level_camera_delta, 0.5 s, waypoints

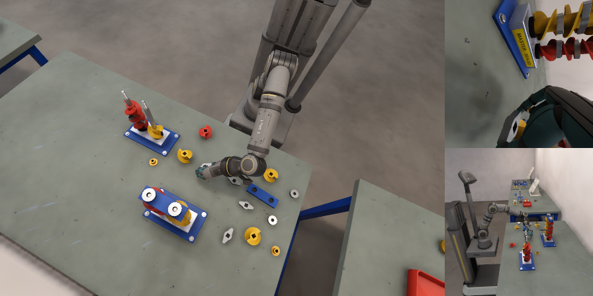R -8 701 243, -28 79 55, -89 0 -46, 34, tips 13 7 105, 13 71 106, 6 36 57. Base. Camera 1502, 7 90 42, 100 -8 0

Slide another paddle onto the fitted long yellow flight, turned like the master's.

R449376526500465500485t500512499i501489499m500500497 B500500500
